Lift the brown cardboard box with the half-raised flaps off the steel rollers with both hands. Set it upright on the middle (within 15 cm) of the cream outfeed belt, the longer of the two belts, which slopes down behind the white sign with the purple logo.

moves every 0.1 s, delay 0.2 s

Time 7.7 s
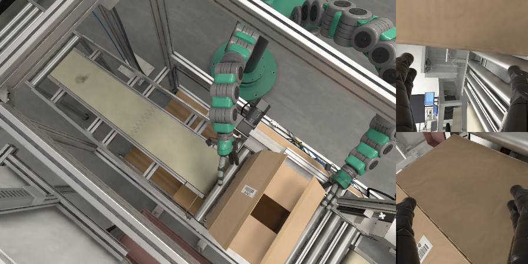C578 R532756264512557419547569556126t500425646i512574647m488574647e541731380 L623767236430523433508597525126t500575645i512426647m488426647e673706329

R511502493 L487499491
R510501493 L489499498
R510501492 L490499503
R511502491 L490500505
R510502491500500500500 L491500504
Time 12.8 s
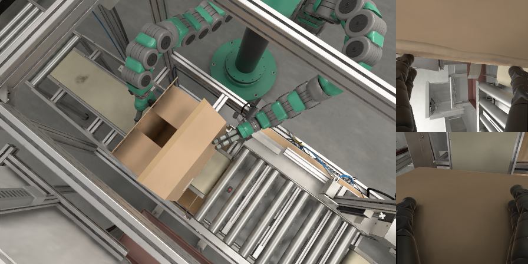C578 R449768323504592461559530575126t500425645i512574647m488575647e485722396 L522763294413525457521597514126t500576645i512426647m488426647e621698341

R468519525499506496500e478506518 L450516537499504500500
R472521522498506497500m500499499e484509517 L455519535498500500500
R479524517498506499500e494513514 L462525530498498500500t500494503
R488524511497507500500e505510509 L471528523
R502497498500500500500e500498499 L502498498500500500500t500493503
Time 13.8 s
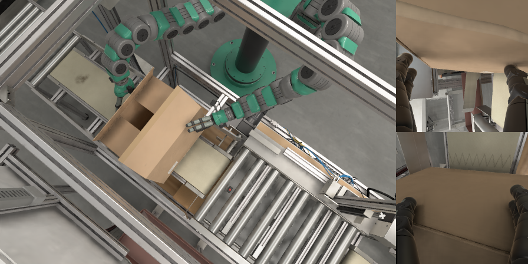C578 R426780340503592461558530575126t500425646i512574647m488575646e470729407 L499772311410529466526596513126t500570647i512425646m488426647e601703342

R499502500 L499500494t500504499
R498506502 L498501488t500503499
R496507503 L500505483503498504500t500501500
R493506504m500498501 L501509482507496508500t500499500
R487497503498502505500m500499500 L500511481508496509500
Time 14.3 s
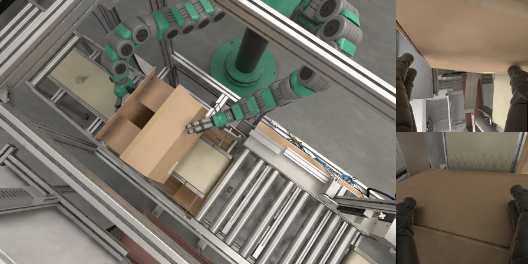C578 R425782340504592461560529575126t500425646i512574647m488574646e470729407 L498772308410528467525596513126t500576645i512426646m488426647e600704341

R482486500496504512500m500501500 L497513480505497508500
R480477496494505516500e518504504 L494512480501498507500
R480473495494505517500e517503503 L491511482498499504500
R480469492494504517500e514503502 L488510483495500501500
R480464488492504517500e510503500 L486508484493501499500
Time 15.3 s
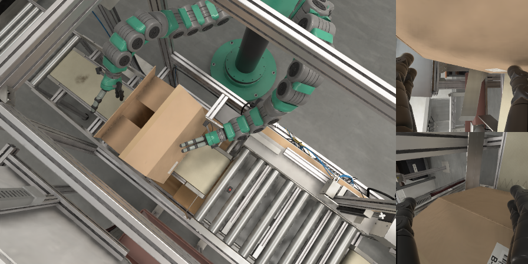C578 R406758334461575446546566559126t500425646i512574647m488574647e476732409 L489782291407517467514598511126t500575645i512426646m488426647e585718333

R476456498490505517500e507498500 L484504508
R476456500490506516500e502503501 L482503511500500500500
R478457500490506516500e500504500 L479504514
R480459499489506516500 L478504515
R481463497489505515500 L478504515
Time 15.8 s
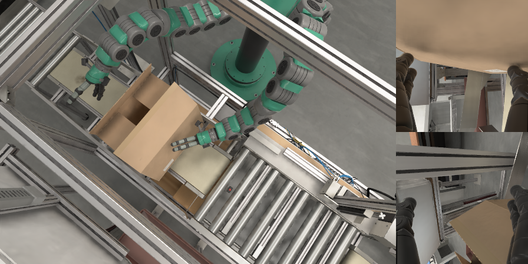C578 R392734332439551440529585544126t500425646i512574647m488574647e478729409 L480785293407520468518598510126t500575645i512426646m488426647e576720335

R483467495488503514500 L478505515t500500501
R485472494488502513500 L478505515
R487481493489501511500e502505496 L478505515
R488489493491501510500e506500494 L479505515501500500500
R488496494493501509500e504500494 L482505513t500499500
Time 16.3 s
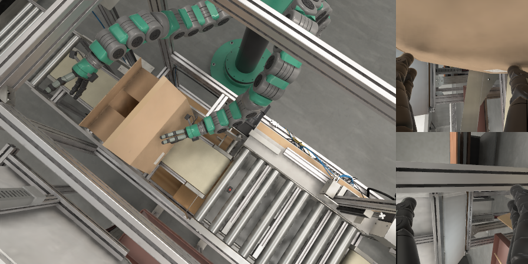C578 R383714330425522437508597524126t500425645i512574647m488574647e477731408 L469787301407520468518598510126t500575646i512426646m488426647e565722341

R487500495495501508500e500503495 L486504510
R487504497496501507500e498504496 L495502503500500500500
R487503499496502506500 L505500494499499499500
R488501500497502505500 L513499487
R489502501498502504500e496500498 L517497484499499500500
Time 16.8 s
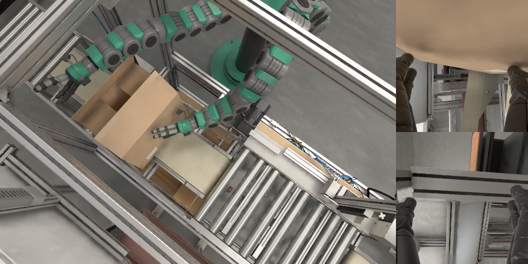C578 R376711327423503436494599512126t500425646i512574647m488574647e478732405 L460789306407520468518598510126t500575646i512426646m488426647e558724345

R490501502498502504500e497497499 L521496482499498500500
R490500503498502503500e497497499 L522495482499498499500
R491500502498501503500e496497500 L521495482499499499500
R492501501499501502500e497496500 L519495484
R495501501 L512497490499500500500
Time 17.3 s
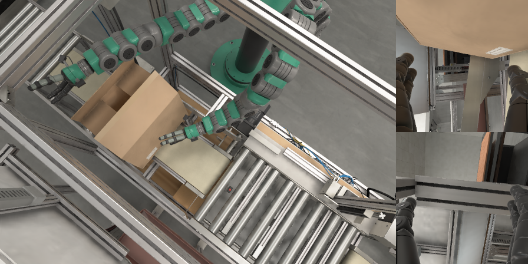C578 R370711328421494439486599508126t500425646i512574647m488574647e475732404 L470788298409521465519598509126t500574646i512426646m488426647e566722341

hold
hold
L500499500
hold
hold
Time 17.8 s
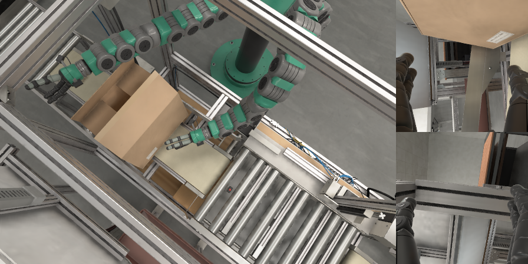C578 R367711328420492440485599507126t500425646i512574647m488574647e474731404 L475786294409521465519598507126t500574646i512426646m488426647e570721338

hold
hold
hold
hold
hold
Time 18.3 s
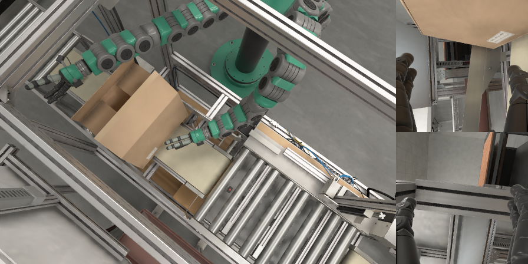C578 R367711328420492440485599507126t500425646i512574647m488574647e474731404 L475786294409520465519598507126t500574646i512426646m488426647e571721338

done
